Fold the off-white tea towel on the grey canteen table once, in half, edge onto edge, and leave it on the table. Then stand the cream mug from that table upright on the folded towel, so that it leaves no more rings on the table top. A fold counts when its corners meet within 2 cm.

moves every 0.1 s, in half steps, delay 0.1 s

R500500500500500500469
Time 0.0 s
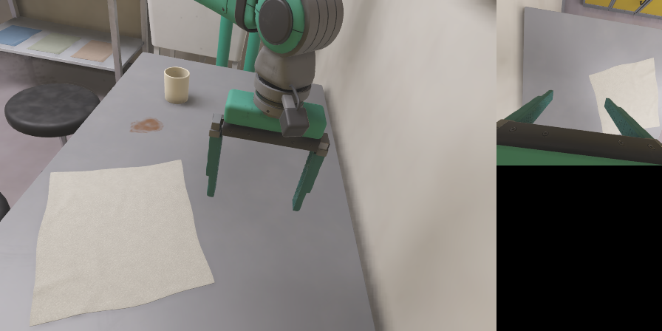C540 R518596343500600500400500507128e460524420

R491526493500508500500
R477568485500518500460
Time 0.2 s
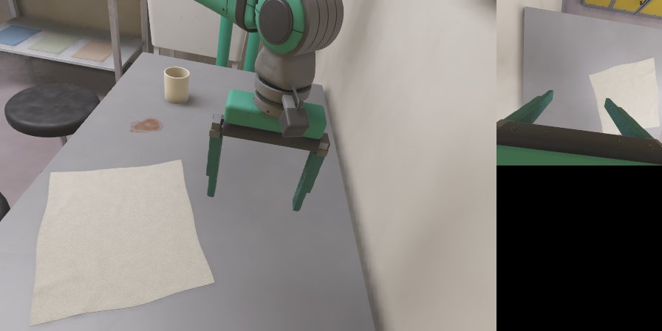C540 R517598342500600500400500510099e460525420

R470598481500524500467e506550503
R469602479500526500460e510550501
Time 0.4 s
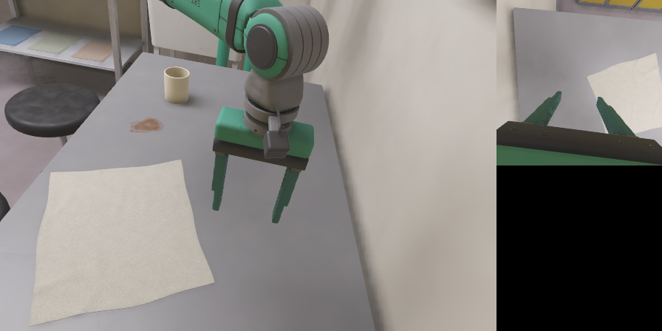C540 R514609340500600500402500518065e461530420

R471600478500528500477e514552501
R471598478498526501484e517552501
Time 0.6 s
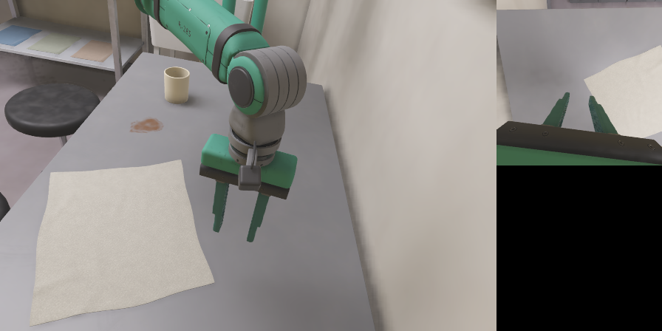C540 R511619338500600501404500528042e463536420

R472592480498524501500e520548502
R473584481498524501500e522544501
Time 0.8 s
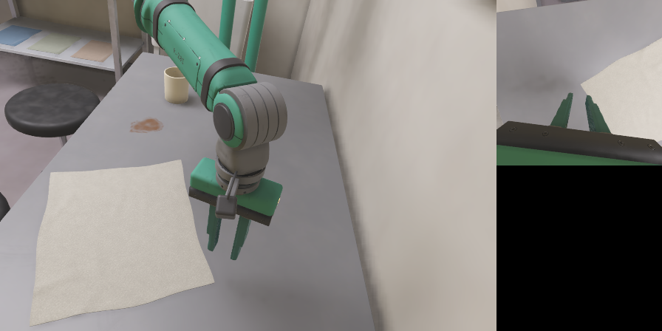C540 R508629335500600501407500537032e465541420

R480562486498516501500
R491530493498508501500
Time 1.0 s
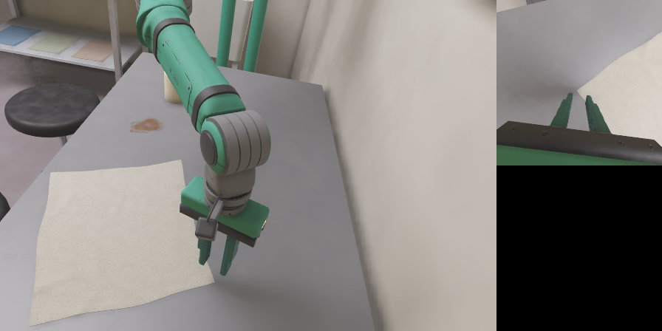C540 R505637334500600501410500543032e468545420

hold
hold
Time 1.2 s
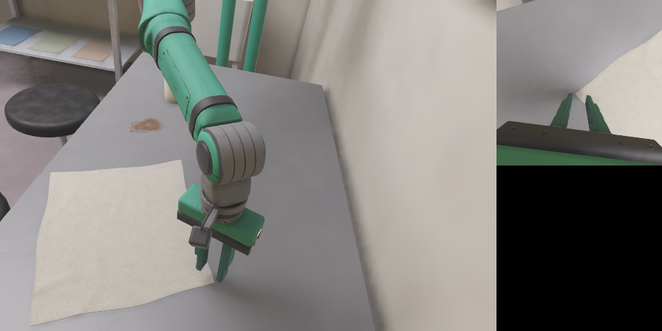C540 R505638334500600500410500545032e468546420

R502504499
R504522495
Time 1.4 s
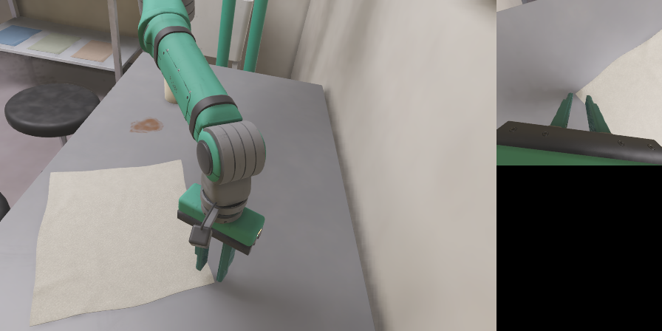C540 R505638334500600500410500544032e468546420

R509540492
R509540495
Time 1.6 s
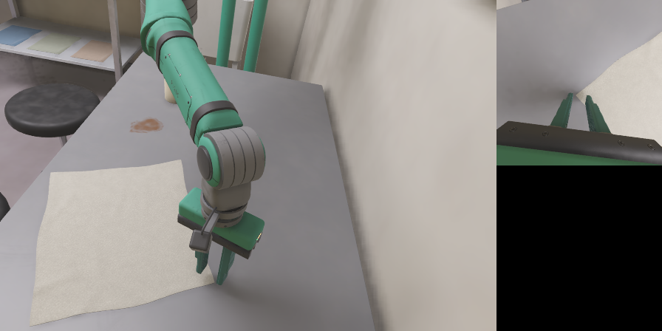C540 R506642333500600500410500544032e471548420

R503526498
R496514500
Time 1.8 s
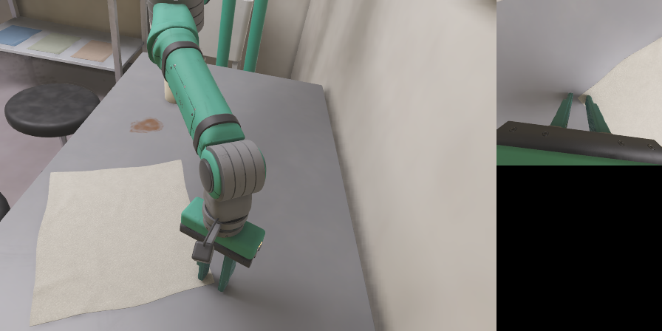C540 R506645333500600500410500544032e473550420

R494506501500500500492
R491506505
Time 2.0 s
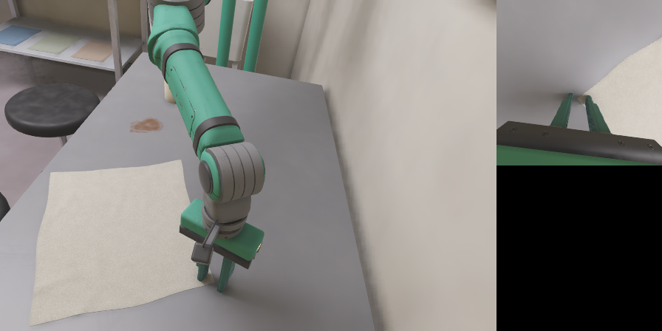C540 R506645333500600500410500544030e473550420

R490506506500500500486
R490506506
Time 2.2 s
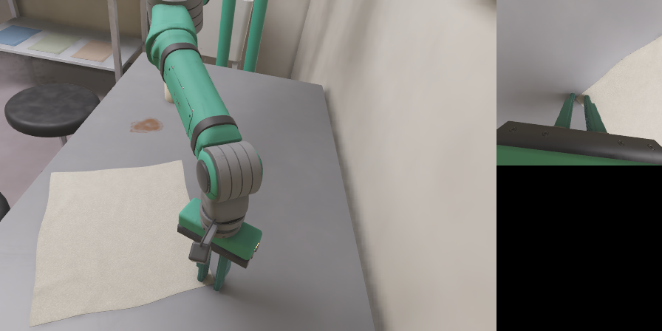C540 R505645333500600500410499544016e472550420

R491506505499500498493
R491506505
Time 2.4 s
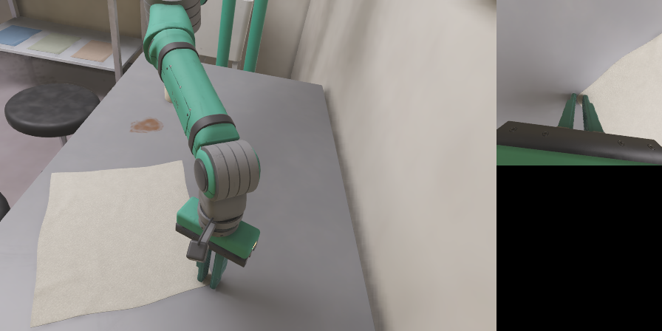C540 R504645333500600500410500544008e470550421

R493506504
hold
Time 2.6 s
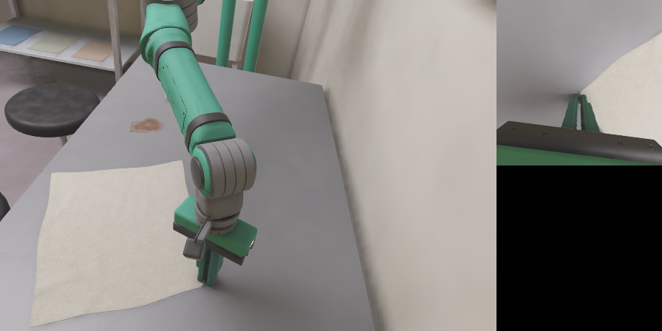C540 R503645334500600500410500544008e469550421

R498506504
R498506504501500502495
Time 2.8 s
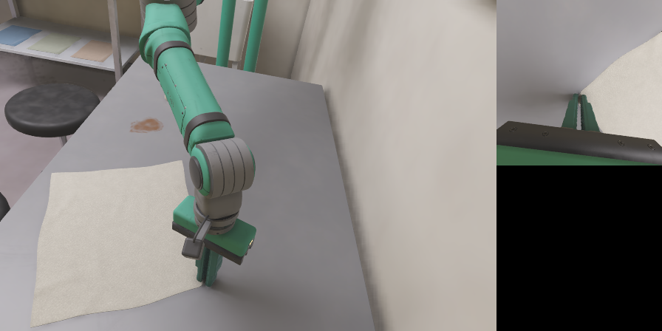C540 R503645334500600500410500544008e469550421

hold
hold
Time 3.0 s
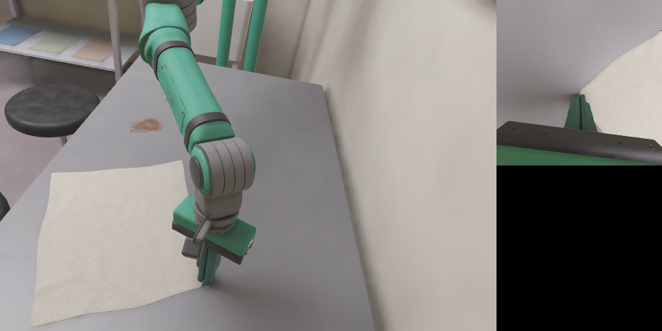C540 R503645334500600500410500544002e469550421

hold
R485486509e475488505
R469468518500504500500e452478512
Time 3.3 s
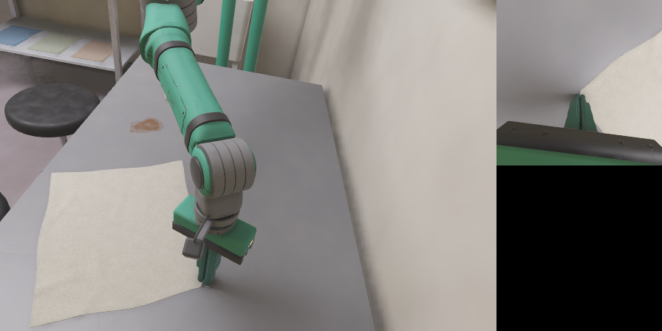C540 R503645334500600500410500544002e467549422

R451458524501512497500e433478521
R443462529502522499500e430482527
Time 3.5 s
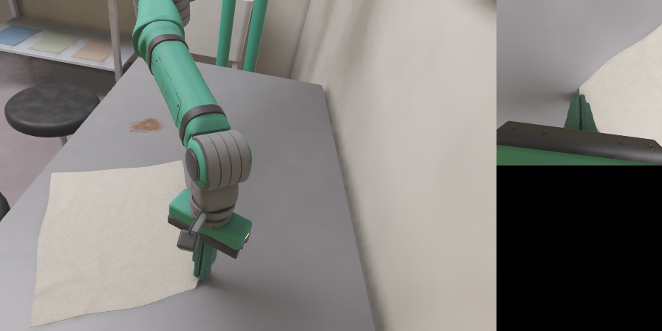C540 R499641336499600499411500546002e460547424

R430466535502530499500e425486535
R425470538502534499500e426488539
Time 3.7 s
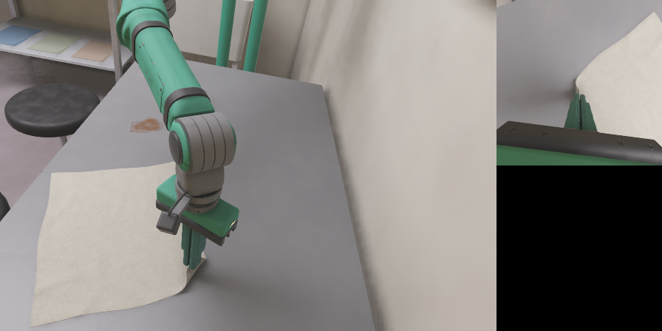C540 R492637340500600499416500555002e452545428

R415480534502538499500e431492541
R413490530500538500500e440498540
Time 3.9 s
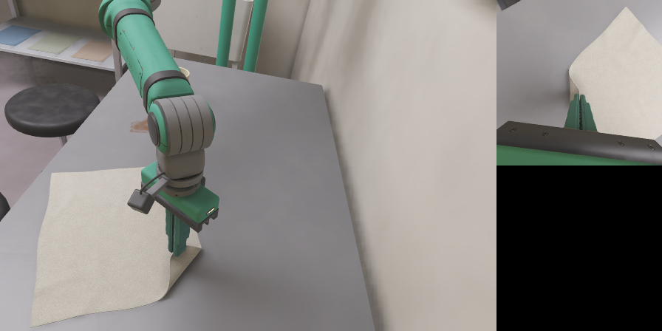C540 R483634344500600500424500565002e444544432

R411502527500538500500e449504539
R412508529500538500500e452506540
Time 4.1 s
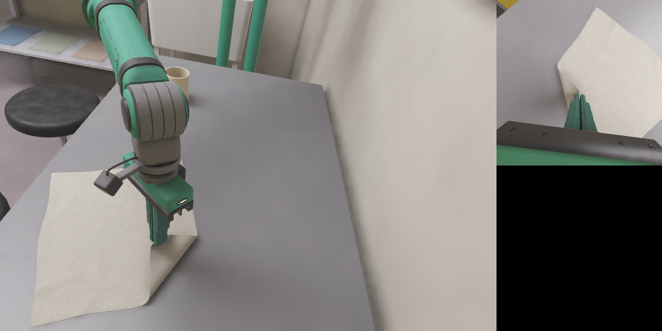C540 R474634347500600499434500575002e438545437

R423510543503538501500
R437510558501538502500
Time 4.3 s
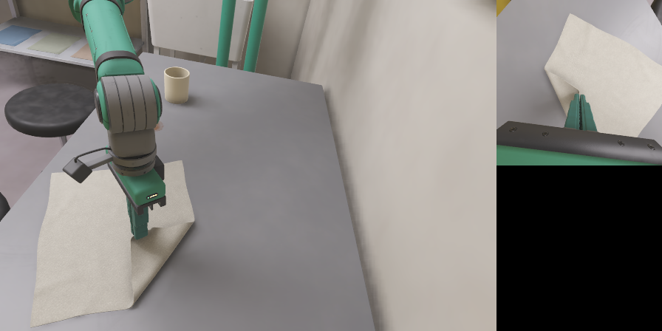C540 R465635350500600500446500584002e432545442

R450508573500538500500
R464506584502538499500e435510575
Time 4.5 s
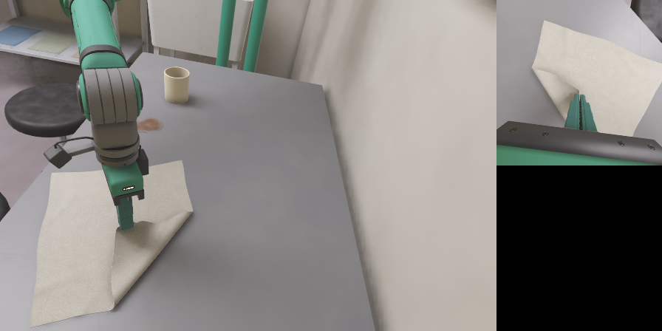C540 R458636357499600500458500591002e425547449

R478502592502536499500e441506577
R488500593502536499500e447508575
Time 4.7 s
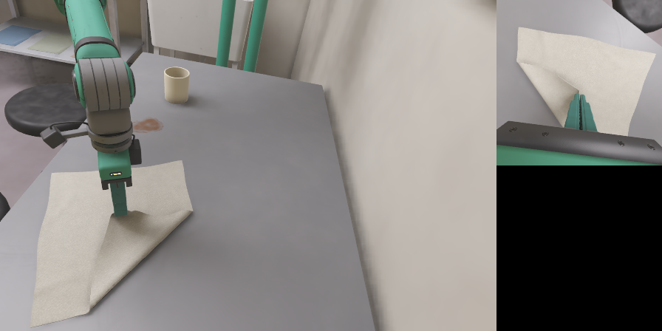C540 R455636366500600499471500596002e419548458

R500500595502538499500e456514575
R513500592502538499500e465516570
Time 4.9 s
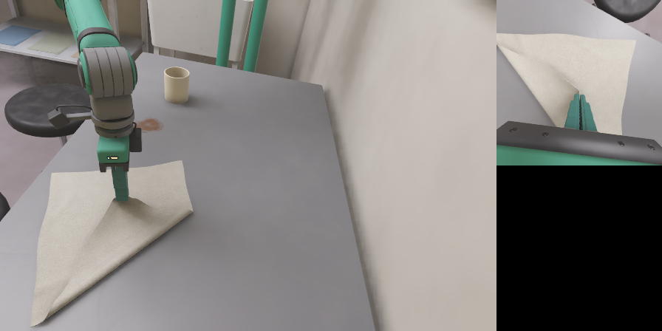C540 R454636376500600499485501599002e414549466

R526500591503538501500e474518562
R538500587503538501500e481522555
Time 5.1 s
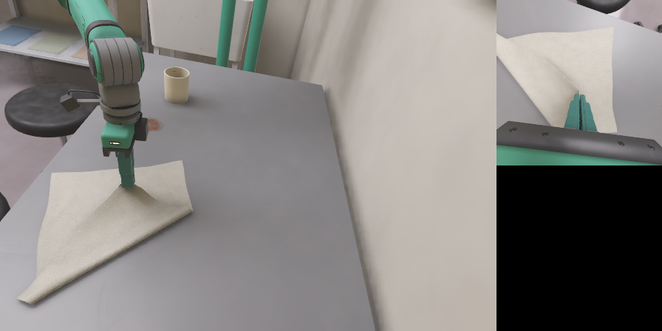C540 R456636386500600499499501600002e410551473

R548502581502538499500e490526546
R555504574502536499500e496530537
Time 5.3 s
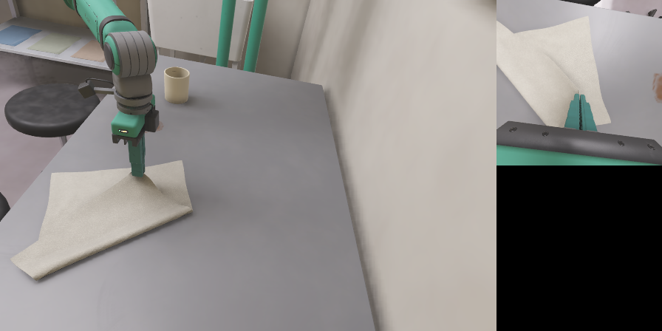C540 R460636396499600499513501599002e409554479

R559508565502534499500e504534526
R557510557502532499500e506534518
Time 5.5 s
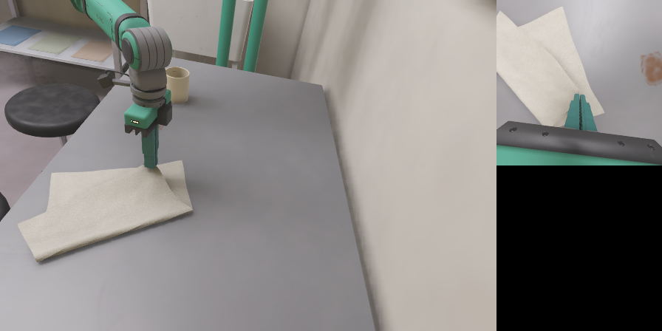C540 R466637403500600499526501596002e409558482

R549512548502530499500e508532514
R539512538500524500500
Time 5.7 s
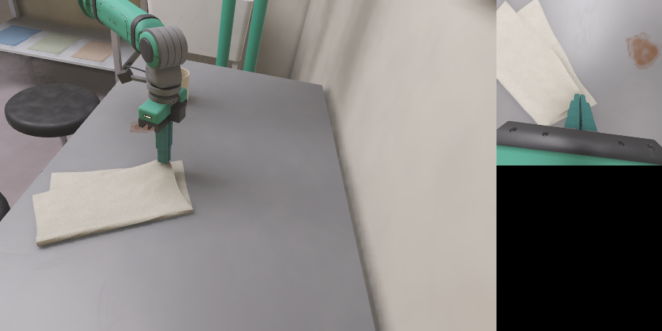C540 R472638409500600500537500593002e410561483

R524516525
R510522513502504499500
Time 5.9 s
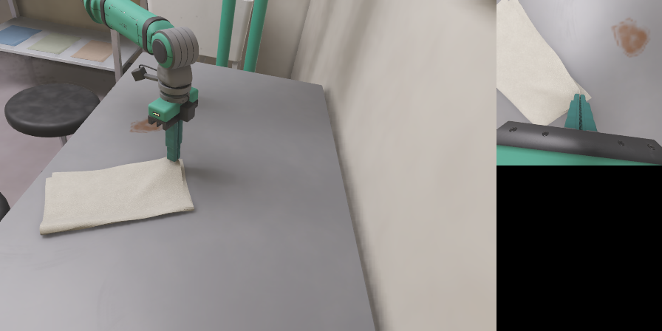C540 R476639413500600499545501590002e411564485

R502524503
R499522503
